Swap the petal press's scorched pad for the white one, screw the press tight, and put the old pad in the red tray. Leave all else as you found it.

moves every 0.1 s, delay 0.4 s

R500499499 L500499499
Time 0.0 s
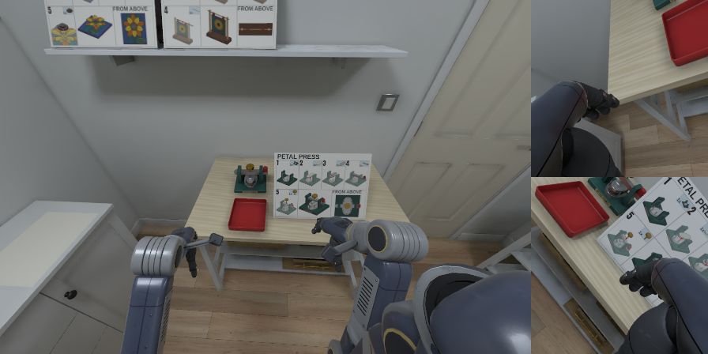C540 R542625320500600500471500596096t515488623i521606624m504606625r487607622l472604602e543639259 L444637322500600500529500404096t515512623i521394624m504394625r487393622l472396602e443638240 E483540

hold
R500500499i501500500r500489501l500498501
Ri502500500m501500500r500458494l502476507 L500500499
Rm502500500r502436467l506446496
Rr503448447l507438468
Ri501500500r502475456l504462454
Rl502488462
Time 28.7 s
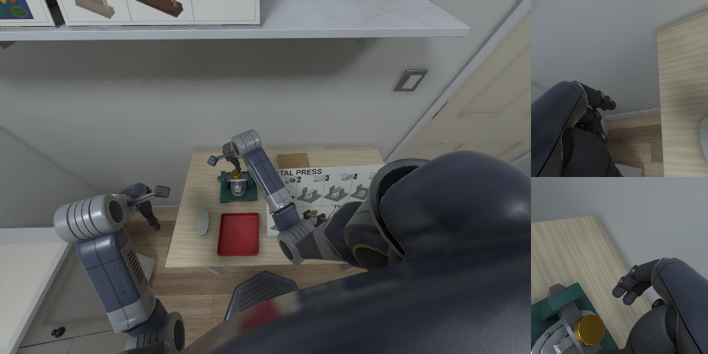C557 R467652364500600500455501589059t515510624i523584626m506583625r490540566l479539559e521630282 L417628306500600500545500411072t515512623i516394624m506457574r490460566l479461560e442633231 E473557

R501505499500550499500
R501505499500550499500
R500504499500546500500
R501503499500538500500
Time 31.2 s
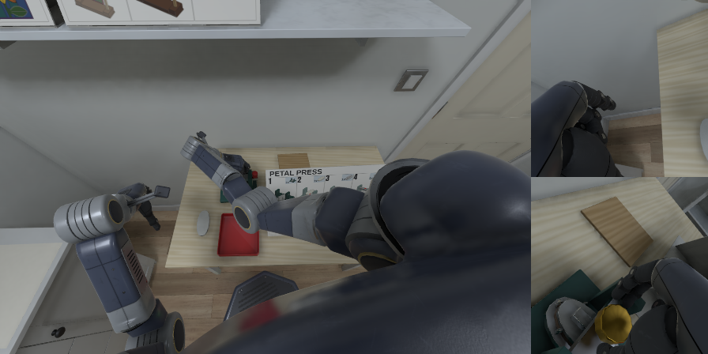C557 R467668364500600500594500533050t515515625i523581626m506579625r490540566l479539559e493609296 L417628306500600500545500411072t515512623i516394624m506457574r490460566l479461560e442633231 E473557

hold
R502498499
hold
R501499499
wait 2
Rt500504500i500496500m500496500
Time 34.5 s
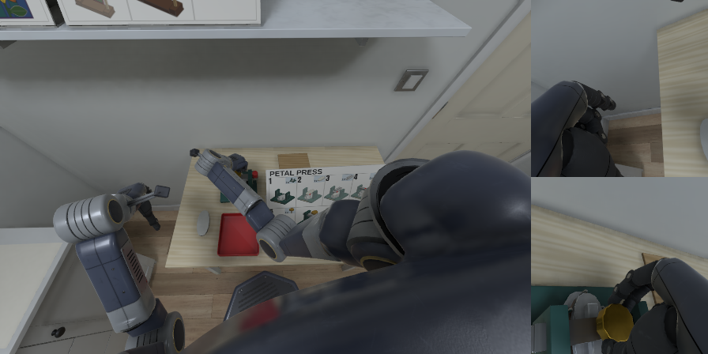C557 R467668365501600500549499587033t512522624i525569625m506571625r490541557l478542551e508624283 L417628306500600500545500411072t515512623i516394624m506457574r490460566l479461560e442633231 E473557

R501500499499471501500t504531490
R502500498500459500500
R502500498500451500500
R502500499500448500500t505531490e529508498
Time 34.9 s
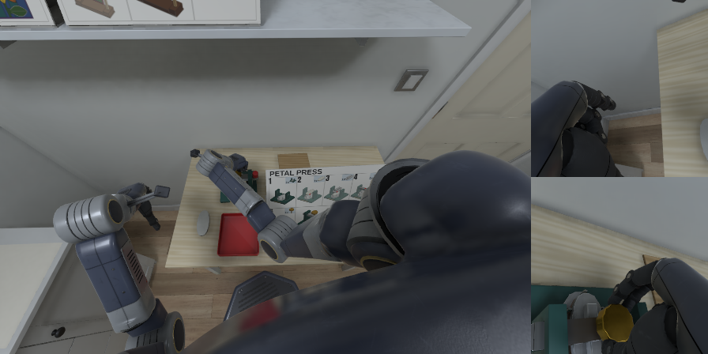C557 R468668365501600500546500589033t512522624i525568625m506571625r490543556l478542551e509625283 L417628306500600500545500411072t515512623i516394624m506457574r490460566l479461560e442633231 E473557

R501499500500449500500e528504509
R501499499500450501500e524501518
R501500499500451501500e517498523
R501500500500450501500
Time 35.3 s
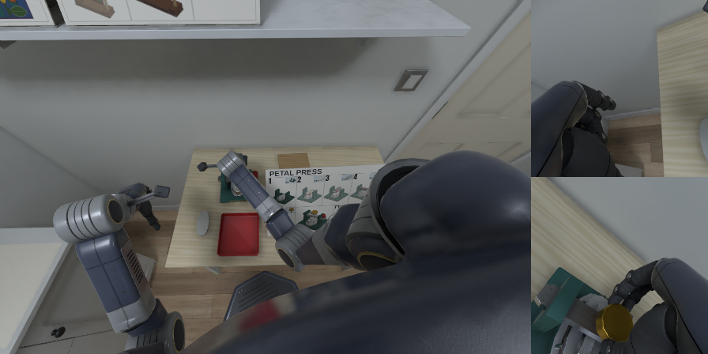C557 R467668364501600500483500599033t513522624i525569625m506570625r490543556l478542551e520630279 L417628306500600500545500411072t515512623i516394624m506457574r490460566l479461560e442633231 E473557

R501500500499449500500
R501500500499448500500
R501500500499447500500
R501499500499446501500
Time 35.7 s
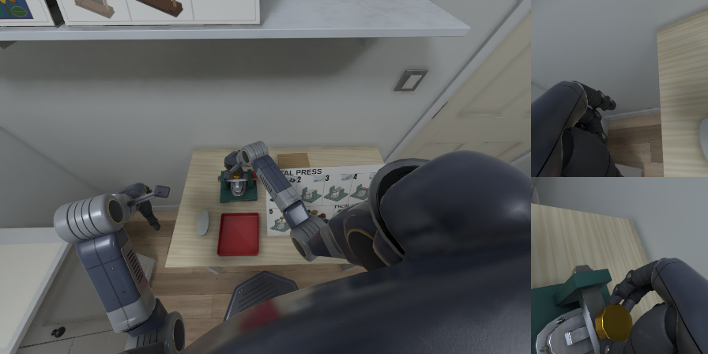C557 R467668364501600501420500561033t514521624i525569625m506570625r490543556l478542551e530631285 L417628306500600500545500411072t515512623i516394624m506457574r490460566l479461560e442633231 E473557

R501499501500446501500
R501499501500461500500
R500499500500483500500
R500499500500496500500t502531490i497484495m500486495
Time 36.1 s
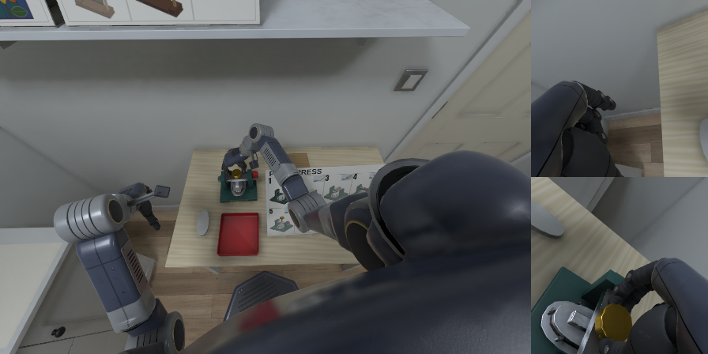C557 R467668364500600501401501486033t515521624i525569625m506570625r490543556l478542551e528624301 L417628306500600500545500411072t515512623i516394624m506457574r490460566l479461560e442633231 E473557

hold
Rt501529491
R500499499t500515497i499492498m500493498
R500500499500501499500t500499500i501500500m499500500
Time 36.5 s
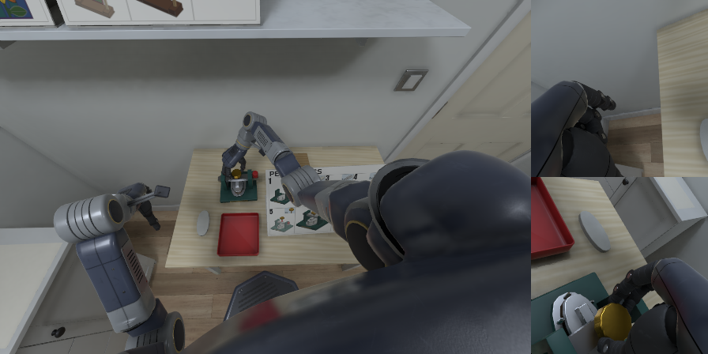C557 R468668364499600501417500444033t516521624i525569625m506570625r490543556l478542551e524613315 L417628306500600500545500411072t515512623i516394624m506457574r490460566l479461560e442633231 E473557

R500500498499506499500t500499500i500502500m500502500
R501500498499512500500t500498500i500503500m500503500
R501500499500525500500t500497500i499504500m500504500
R500500499500541500500t500494500i499507500m500507500r500498502l500499502
R501499498500551500500t500496500m500505500r500499504l500499503
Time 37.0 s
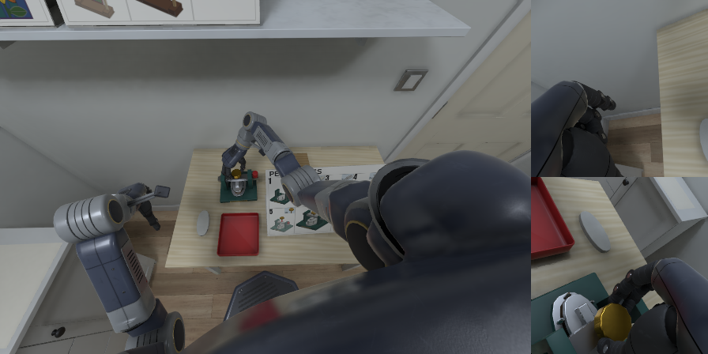C557 R467668364500600501417500444035t516520625i525570625m506570625r490543556l478542551e524613315 L417628306500600500545500411072t515512623i516394624m506457574r490460566l479461560e442633231 E473557

R501499498501554500500t499498500r500498507l501498506
R500499499501554500500t499501500l500499504
R499499499500552500500r500500504l500500503
R499499499500551500500r500500502l500500502e492507469
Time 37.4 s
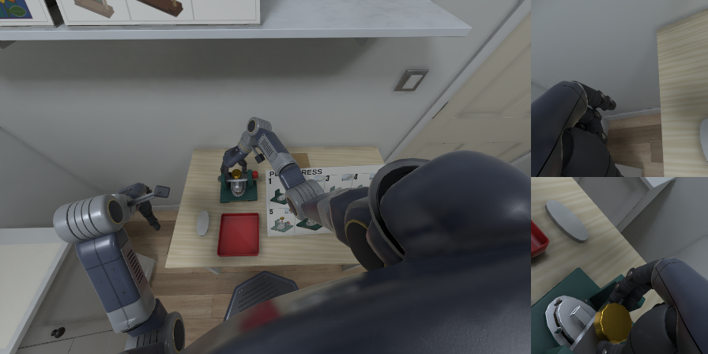C557 R467668364500600500402500479043t516516625i525574625m506575625r490543556l478542551e528621305 L417628306500600500545500411072t515512623i516394624m506457574r490460566l479461560e442633230 E473557

R499500500500551500500r500500502e481503472
R500500499501552499500e474500478
R500500499501553499500r500500502l500500501e468495486
R499500498500554499500r500499501
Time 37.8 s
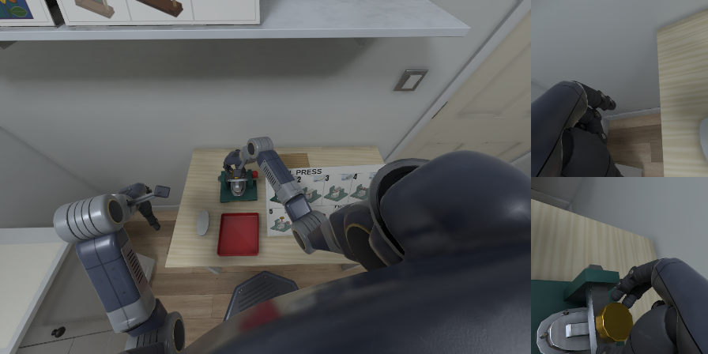C557 R468668364500600500417500556048t515515625i524578625m506578625r490541563l478540556e531630288 L417628306500600500545500411072t515512623i516394624m506457574r490460566l479461560e442633231 E473557

R499500498500554499500
R499499499500554499500l501499501
R499499499499554499500
R499499499499554499500
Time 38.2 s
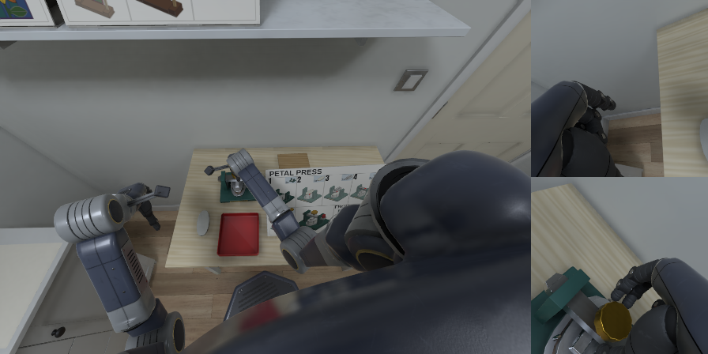C557 R468668365499600500481500598048t515515625i524578625m506578625r490541565l478540558e521631277 L417628306500600500545500411072t515512623i516394624m506457574r490460566l479461560e442633231 E473557

R499499498499552498500
R500498498500543498500
R500497498500523499500
R501498498500507500500
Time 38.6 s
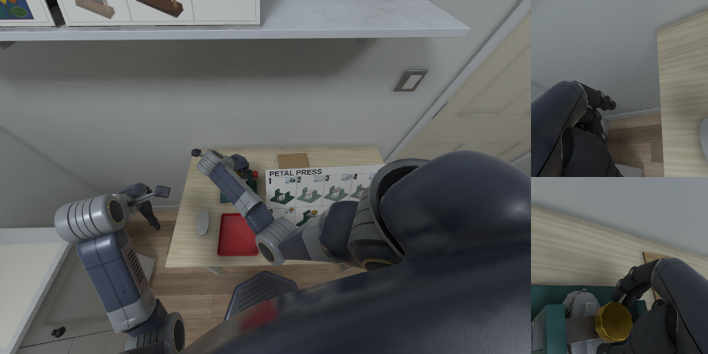C557 R468668364499600500559501581048t515515625i524578625m506578625r490540566l479539559e505623283 L417628306500600500545500411072t515512623i516394624m506457574r490460566l479461560e442633231 E473557

hold
hold
R501499500500499500500t500507500i500493500m500494500
R501499501500497500500t500512500i500488500m500488500
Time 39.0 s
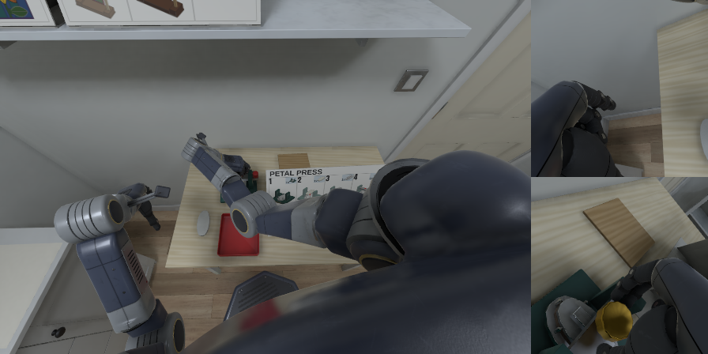C557 R468668364501600500594499534048t515515625i524578625m506578625r490540566l479539559e492609294 L417628306500600500545500411072t515512623i516394624m506457574r490460566l479461560e442633230 E473557

R501499501500494500500t500512500i500488500
R500499499500487500500t500506498i499498499m500498499
R500500499500470501500t502518495i498494498m500495497r500501498l500500498
R500500499500454501500t503529491i498488496m500489495r500500497e530535468
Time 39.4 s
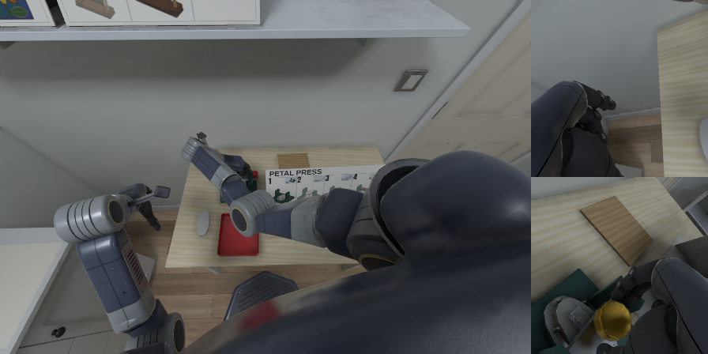C557 R468668364500600500594500533046t515516625i524577625m506577625r490540566l479539559e492609295 L417628306500600500545500411072t515512623i516394624m506457574r490460566l479461560e442633231 E473557

R501499499500447500500t503529490i498486496m500487495l501500497
R501499499500446500500t502530490i498483496m500485495r500500497
R501499500500446500500r500500497l501501497
R501499500500446500500m500484495r500500497
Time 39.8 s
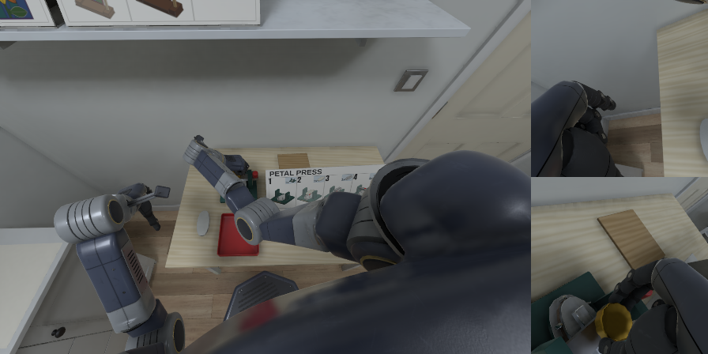C557 R468668364500600500583500555035t515522624i524572625m506572625r490540565l479539559e496615289 L417628306500600500545500411072t515512623i516394624m506457574r490460566l479461560e442633231 E473557

R501499500501446500500m500485495r500500497l500500498e533511498
R500499500501447501500r500500497l500500498e531507509
R500499500500448501500e526503519
R500499500500448500500e521498527
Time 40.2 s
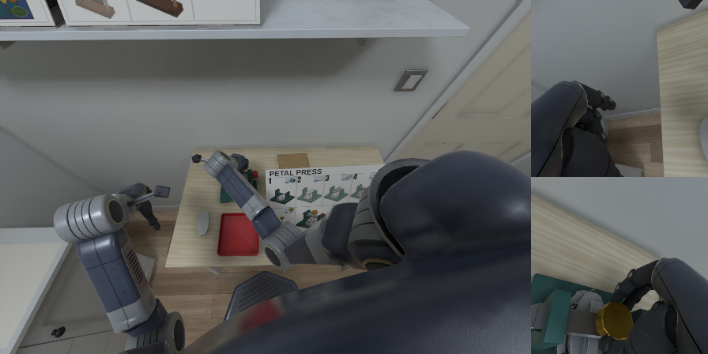C557 R467668364500600499518501598033t515523624i523571625m506571625r490540562l479539556e513628279 L417628306500600500545500411072t515512623i516394624m506457574r490460566l479461560e442633231 E473557

R500499499500448500500r500501498l500501498e514493533
R501499500500448500500
R501499500499447500500
R501499500499446500500r499502499l500501499
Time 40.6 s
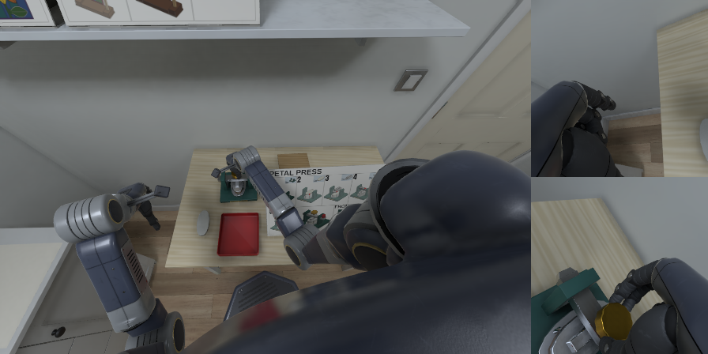C557 R467668364500600500442500581033t515523624i523571625m506571625r491540558l479540553e526631281 L417628306500600500545500411072t515512623i516394624m506457574r490460566l479461560e442633231 E473557

R501499500499445500500
R501499499499445500500
R502499499499461500500
R502499499499484500500
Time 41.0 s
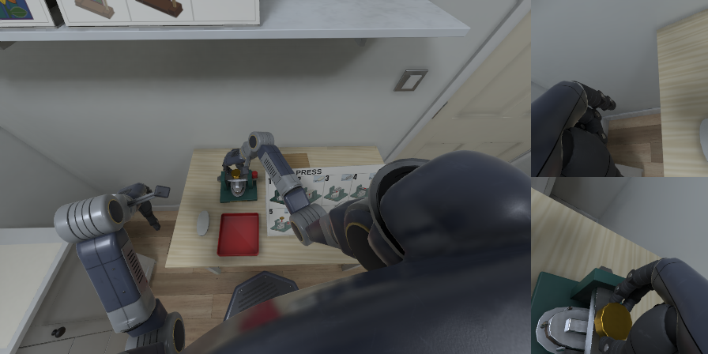C557 R467668364501600501401501516033t516523624i523571625m506571625r491541557l479541551e529627296 L417628306500600500545500411072t515512623i516394624m506457574r490460566l479461560e442633231 E473557

hold
hold
R501499499t500531490i499484496r500501500
hold
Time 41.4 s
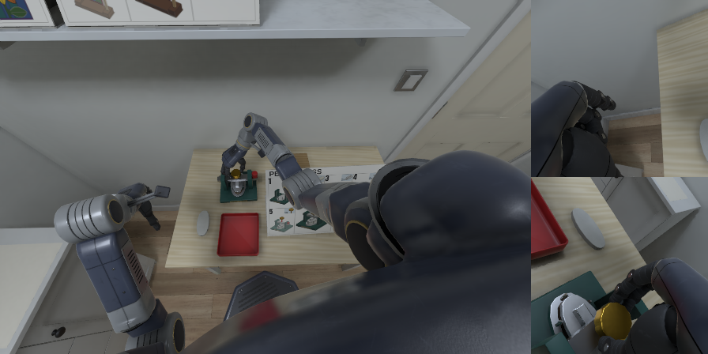C557 R467668364499600501416500446033t516523624i524571625m506571625r490542556l478542551e524614315 L417628306500600500545500411072t515512623i516394624m506457574r490460566l479461560e442633231 E473557

Rt500520494i499490497m500491497
R501499499500501500500t500505499i499498499m500498499r500499500
R501500499500503500500t501499500i499501500m500501500
R501499499500509500500t501498500i499502500m500502500
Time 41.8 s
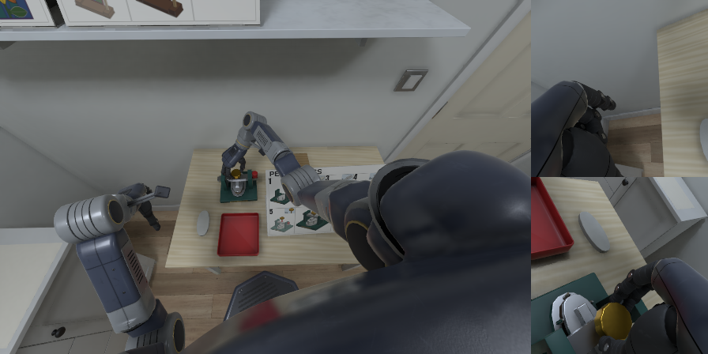C557 R467668364499600500417500444033t516523624i524571625m506571625r490542556l478542551e524613316 L417628306500600500545500411072t515512623i516394624m506457574r490460566l479461560e442633231 E473557

R501499499500519500500t501497500i499503500m500503500
R500500499500535500500t501494500i499505500m500505500r500500501l500500501
R501500498500548500500t500493500i500506500m500506500r500500503l501497503
R501500498500553500500t499496500i500504500m500503500r500499504l500499504
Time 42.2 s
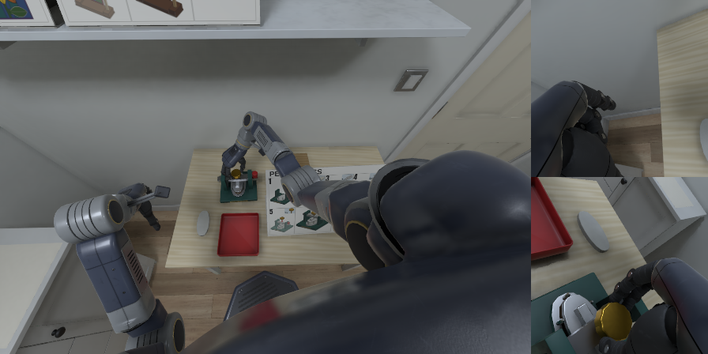C557 R468668364500600500416500446036t515522624i524572625m506572625r490542556l478542551e524613315 L417628306500600500545500411072t515512623i516394624m506457574r490460566l479461560e442633231 E473557

R500499498500553500500i500501500r500499507l501498504
R499499499500552500500l500499505
R499499499501552500500t500501500r500499504e495510466
R499500499501552499500r500500502l500500503e485506470
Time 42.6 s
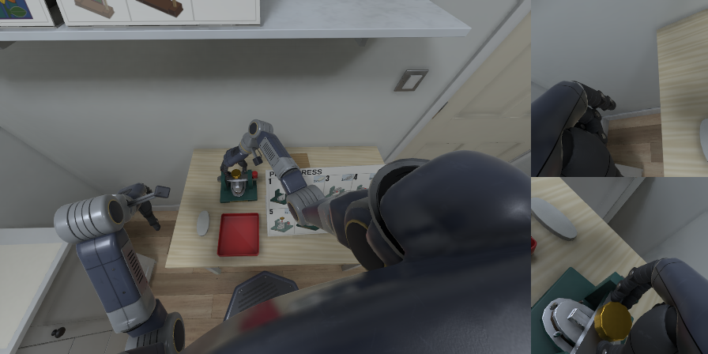C557 R468668364500600500400500492046t516516624i523577625m506578625r490542557l478541552e528624302 L417628306500600500545500411072t515512623i516394624m506457574r490460566l479461560e442633230 E473557

R500500499500551499500r500500502e478501477
R500499500500552499500l501500502e470497483
R499500499500553499500e465492492
R498501498500554499500
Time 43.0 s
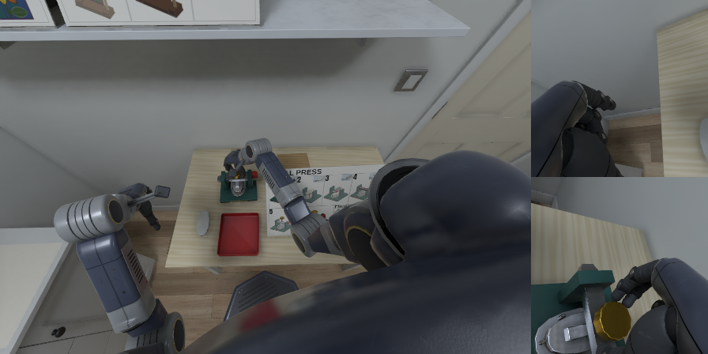C557 R467667364500600500424500565049t515515624i523578625m506579625r490541564l478539557e530631285 L417628306500600500545500411072t515512623i516394624m506457574r490460566l479461560e442633231 E473557

R499500498500554499500
R500499498500554499500
R499499499500554499500
R499499498499553499500
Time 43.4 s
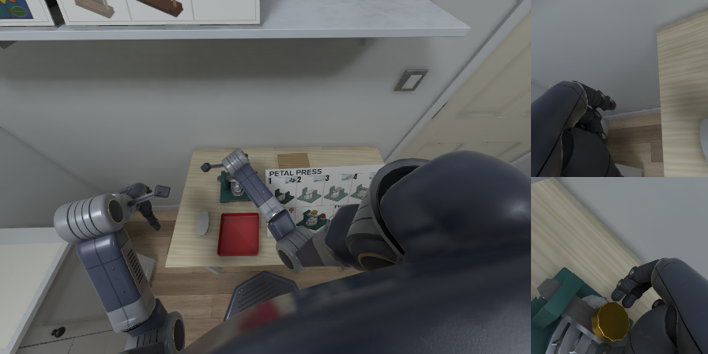C557 R468667365500600499493501600048t515515624i523578625m506579625r490541566l479539560e518630278 L417628306500600500545500411072t515512623i516394624m506457574r490460566l479461560e442633231 E473557

R500498498499550499500
R500498498500532499500
R500498499500512499500
hold
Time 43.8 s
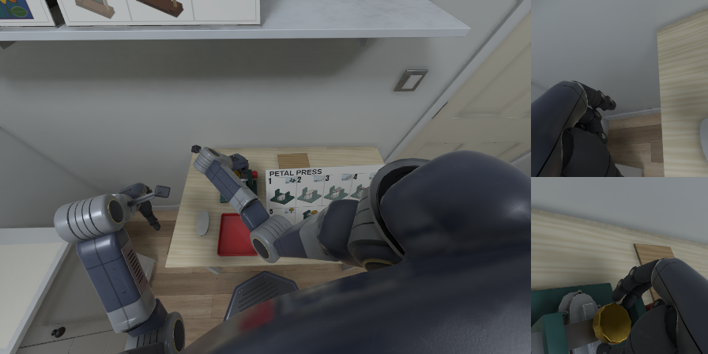C557 R468668365499600500568501573048t515515624i523578625m506579625r490541566l479539560e501621284 L417628306500600500545500411072t515512623i516394624m506457574r490460566l479461560e442633231 E473557

hold
R501499498500498500500t500503500i500497500m500497500
R501499499500497500500t500512500i500488500m500489500
R501499500500494500500m500488500
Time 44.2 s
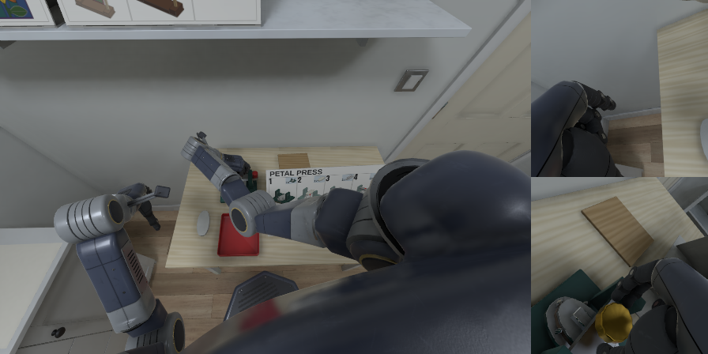C557 R468668364500600500594500533048t515515624i523578625m506579625r490541566l479539560e492609294 L417628306500600500545500411072t515512623i516394624m506457574r490460566l479461560e442633230 E473557

R501499500500487500500t500501500i500499500m500499500
R501500499500471500500t501508498i500499499m500501499r500500499l500501499
R501500499500455501500t502520495i499494498m500495497r500500497l500500497
R502500499500447500500t502530490i499487496m500488495
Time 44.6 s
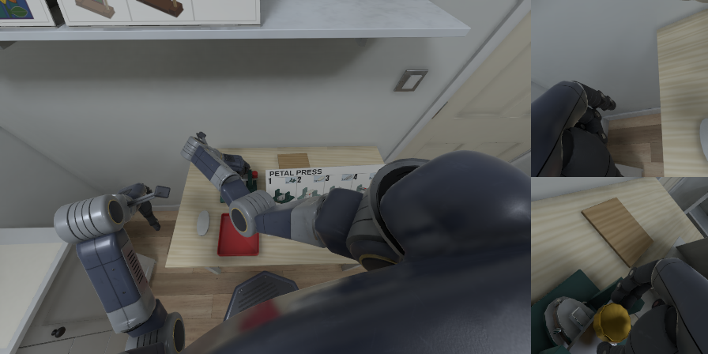C557 R468667364500600500594500535041t515519624i523574626m506575625r490541566l479539560e492609294 L417628306500600500545500411072t515512623i516394624m506457574r490460566l479461560e442633231 E473557

R503499499500445500500t501528491r500500497l501500497
R502499500500445500500t500529491i499484496m499485496r500500497l501501497
R502499500500445500500i498484496
R502499501501446501500r500500497l500500498
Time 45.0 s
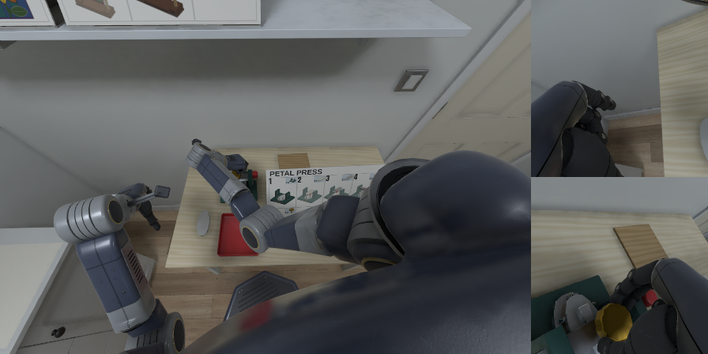C557 R468667364500600499572500570035t517522624i523572625m506572625r490541565l479539559e500619285 L417628306500600500545500411072t515512623i516394624m506457574r490460566l479461560e442633231 E473557

R502499500501447501500t500530490r500500497l500500498e530507507
R501499500500448501500e527503519
R501499500500448501500r500501497l500501498e522498527
R501499500500448501500e514494533
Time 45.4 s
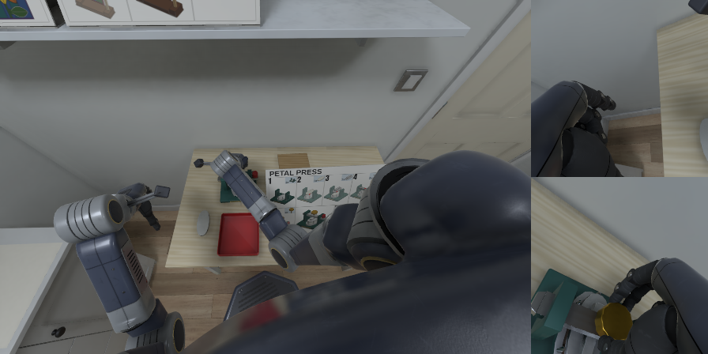C557 R467667364501600499497501600033t517523624i524571625m506571625r490540561l479540555e517629278 L417628306500600500545500411072t515512623i516394624m506457574r490460566l479461560e442633231 E473557

R502499501500448501500
R501499501499447501500
R501499501499446501500t499530490m501487495r499501499l500501499
R501499501500445501500
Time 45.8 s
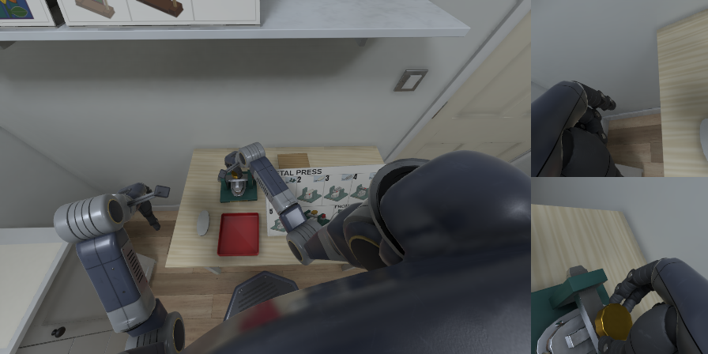C557 R467667364501600500427501568033t516523624i523570625m505571625r490541558l479540553e528631284 L417628306500600500545500411072t515512623i516394624m506457574r490460566l479461560e442633231 E473557

R501499501500446500500
R501499501499462500500
R501498500499484501500
hold
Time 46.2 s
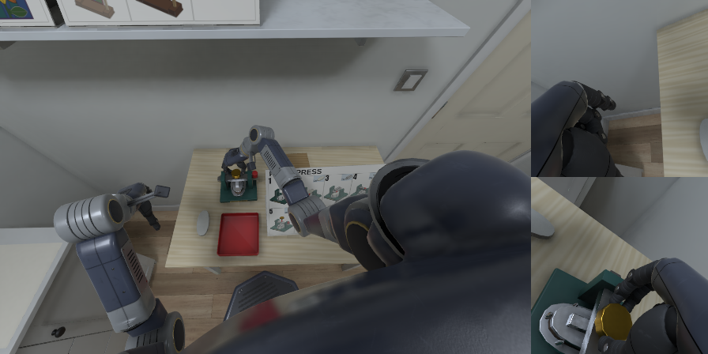C557 R467667364501600501400501495033t516522624i524570625m505571625r490541557l479541552e528624302 L417628306500600500545500411072t515512623i516394624m506457574r490460566l479461560e442633231 E473557

hold
R500499500500501500500t500520495i499491498m500491497r500501500
R500499500500503499500t500505499i500498499m500497499r500501500
R500499500500509500500t501499500i500501500m500501500r500499500
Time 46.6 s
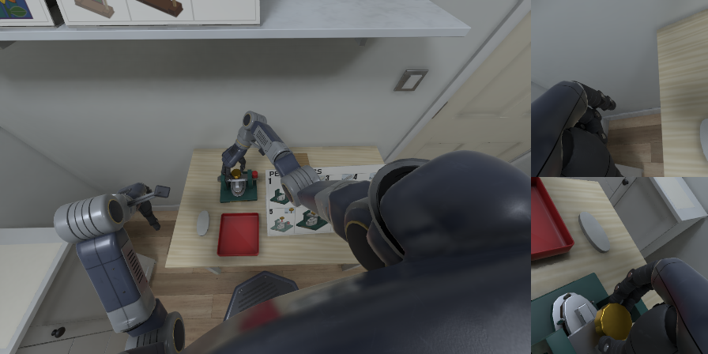C557 R468667364500600500417500444033t516523624i524570625m507571625r490542556l478541551e524613315 L417628306500600500545500411072t515512623i516394624m506457574r490460566l479461560e442633231 E473557

R500500500500516500500t501498500i500502500m500502500r500499500
R500500500500531500500t500497500i499503500m500503500
R501500499500546500500t500494500i499505500m500505500r500500501l500500501
R501500498500553500500t500494500i499506500r500500503l500500503
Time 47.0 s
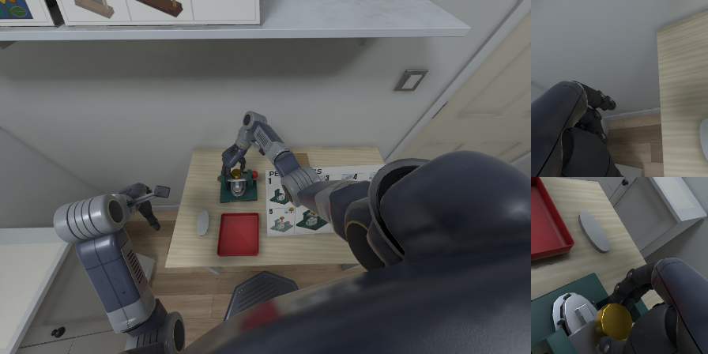C557 R468667364500600500416500445034t515522624i524571625m507572625r490543556l478541551e524613315 L417628306500600500545500411072t515512623i516394624m506457574r490460566l479461560e442633231 E473557

R501499498500554500500t500496500i500504500r500499504l500499503
R500499498500553500500t500499500r500499507l501498505
R499499499500552500500l500499503e498511465
R499500499500551500500t500501500r500500504l500500503e488506469
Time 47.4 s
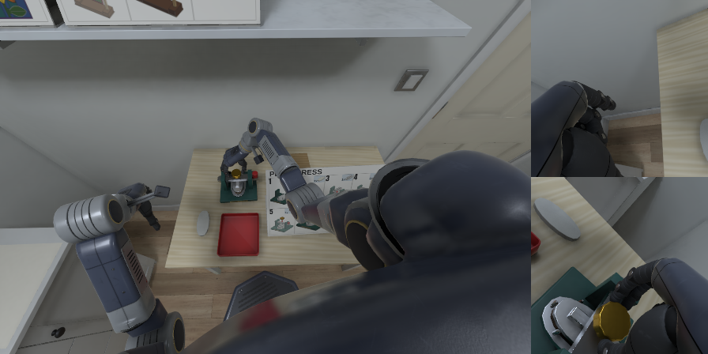C557 R468667364500600500401500487042t515518624i524574625m507575625r490542556l478541551e528623303 L417628306500600500545500411072t515512623i516394624m506457574r490460566l479461560e442633230 E473557

R500500499501551499500r500500502l500500502e480502475
R500500499501552499500r500500502e472498481
R500500499500554499500e465493490
R499501498500554499500l501500501
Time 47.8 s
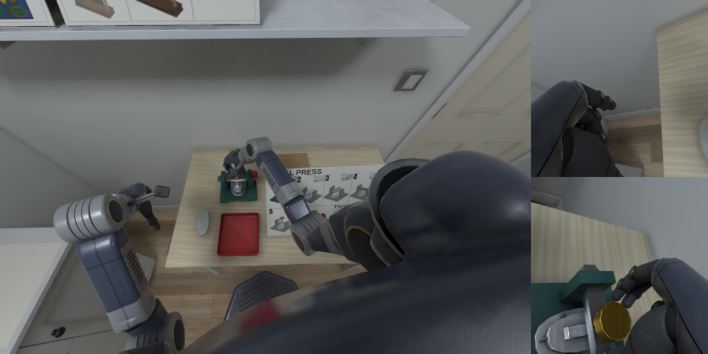C557 R467667365500600500422500563049t515515624i524578625m507578625r490540563l478540556e530630286 L417628306500600500545500411072t515512623i516394624m506457574r490460566l479461560e442633231 E473557

R499500498500554499500
R500499499500554499500
R500499499499554499500l500499501
R500499498499554499500
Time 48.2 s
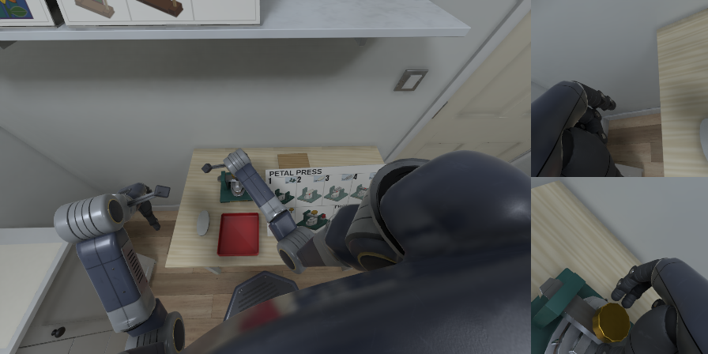C557 R468667365500600500489500599048t515515624i524578625m507578625r490540566l478540558e519630278 L417628306500600500545500411072t515512623i516394624m506457574r490460566l479461560e442633231 E473557

R500499498499552499500
R500498498500536499500
R501497499500515499500
hold
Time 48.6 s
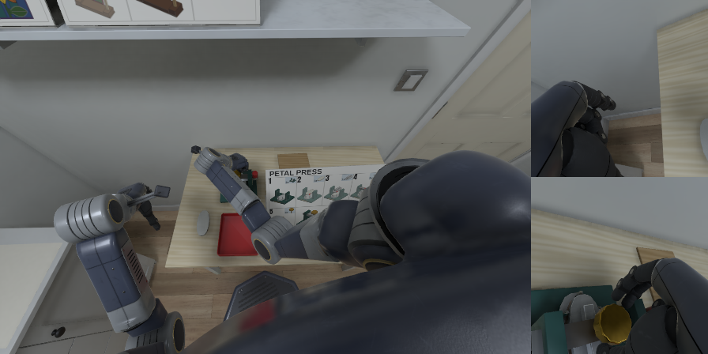C557 R468667365499600500565501576048t515515624i524578625m507578625r490540566l479539559e502621284 L417628306500600500545500411072t515512623i516394624m506457574r490460566l479461560e442633231 E473557

hold
R501500498500498500500t500502500i500499500m500499500
R500501498500497500500t500510500i500490500m500490500
R500500499500494500500t500512500i500488500m500488500
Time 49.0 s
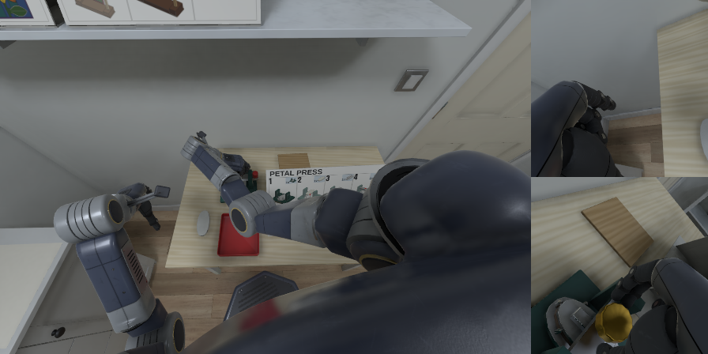C557 R468667364500600500595500533048t515515624i524578625m507578625r490540566l478539560e492609294 L417628306500600500545500411072t515512623i516394624m506457574r490460566l479461560e442633231 E473557

R501499500500487500500t500511500i500489500
R501500499500470500500t500507499i499499500m499499499r500500499l500500499
R501500499500454501500t501520495i499495498m499495497r500500497l501501498
R501500499500447500500t503531490i498489497m499489495l501501497
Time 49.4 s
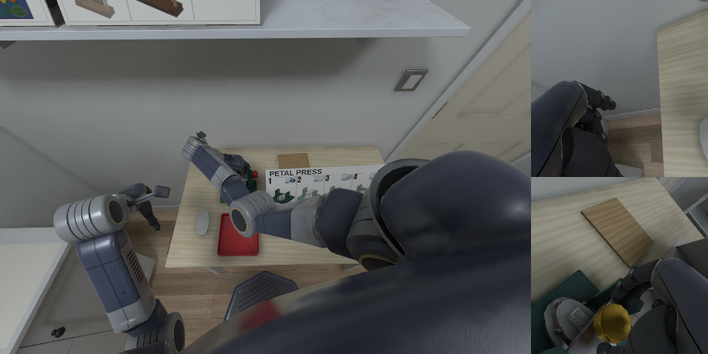C557 R468667364500600500594500535043t515518624i524576625m507576625r490540566l478539560e492609294 L417628306500600500545500411072t515512623i516394624m506457574r490460566l479461560e442633231 E473557

R501500499500445500500i499487496m500487495r500500497e540528476
R501500500500445500500t502531489i498483496m500484495r500500497l501500498
R502499500500446501500r500500497l500500498
R501499500501447501500r500500497l500500498e534511498
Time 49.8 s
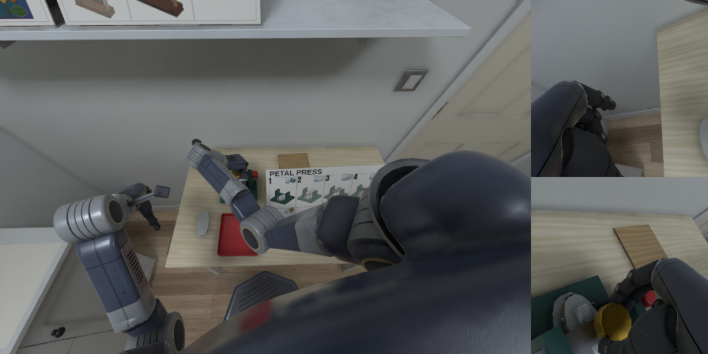C557 R468667364500600499571500570035t515522625i524572626m506572625r490540565l478539559e500619285 L417628306500600500545500411072t515512623i516394624m506457574r490460566l479461560e442633231 E473557

R501499500501447500500r500500497l500500498e532507509
R501499500500448500500e527502519
R500499499500448501500r500501497l500501498e521498527
R501500499500448501500e514494533
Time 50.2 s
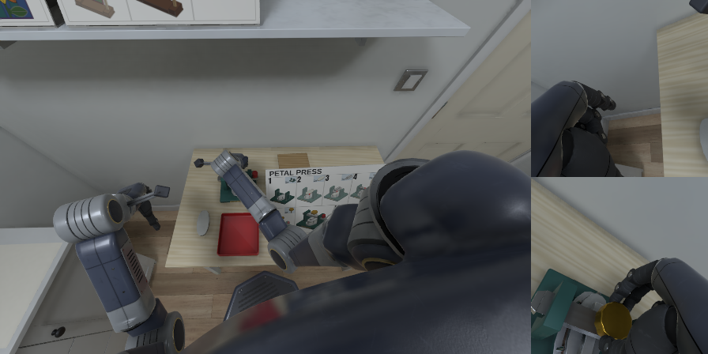C557 R467667364501600499497501600033t516523624i524572625m506571625r490540562l479540556e517629277 L417628306500600500545500411072t515512623i516394624m506457574r490460566l479461560e442633231 E473557

R501500500499448501500
R501500500499447500500r500501499l500501498
R501500499500446500500
R501500499500445500500
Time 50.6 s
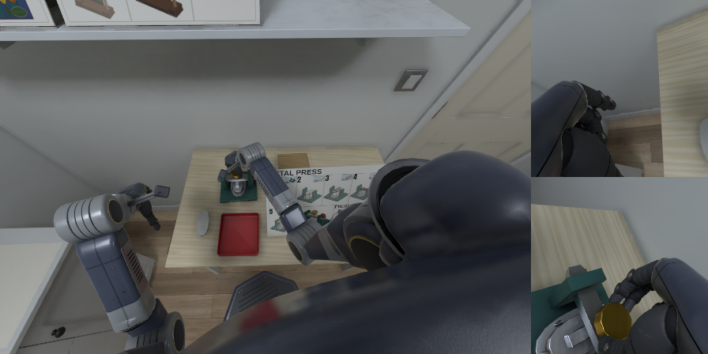C557 R467667364501600500427500569033t516523624i524571625m506571625r490540559l479540553e528631284 L417628306500600500545500411072t515512623i516394624m506457574r490460566l479461560e442633231 E473557

R501500499499445500500t501531489r499501499
R501499499499461500500
R501499499499484500500
hold
